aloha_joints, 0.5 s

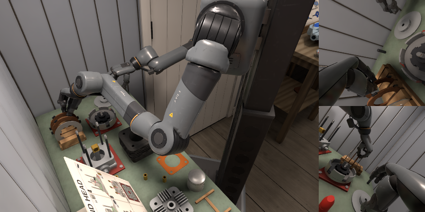R joints 3 33 -48 107 -9 -21 36, 505 -8 89, 39 31 -87, 68 54 50, 64, tips 17 6 124, 27 86 125, 6 87 125, -13 40 67. L joints 12 34 -31 104 9 -55 -8, 607 213 109, 34 38 -86, -75 66 -1, 0, tips 17 -39 124, 24 -55 125, 6 -55 125, -13 -40 66. Torso joints 746. Base. Camera 69 783 743, 20 -72 -66, -97 -25 -2
[0.210, 0.590, -0.542, 1.818, 0.157, -0.961, -0.132, 0.00, 0.017, -0.039, 0.124, 0.024, -0.055, 0.125, 0.006, -0.055, 0.125, -0.013, -0.040, 0.066, 0.052, 0.574, -0.843, 1.875, -0.156, -0.363, 0.624, 0.66, 0.017, 0.006, 0.124, 0.027, 0.086, 0.125, 0.006, 0.087, 0.125, -0.013, 0.040, 0.067, 0.746, 0.000, 0.000, 0.000]

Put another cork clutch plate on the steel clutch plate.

[0.221, 0.601, -0.533, 1.851, 0.176, -0.998, -0.134, 0.00, 0.021, -0.068, 0.110, 0.023, -0.041, 0.119, 0.006, -0.040, 0.117, -0.013, -0.041, 0.060, 0.051, 0.574, -0.842, 1.875, -0.157, -0.362, 0.624, 0.66, 0.017, 0.006, 0.124, 0.027, 0.087, 0.125, 0.006, 0.087, 0.125, -0.013, 0.041, 0.066, 0.746, 0.000, 0.000, 0.000]
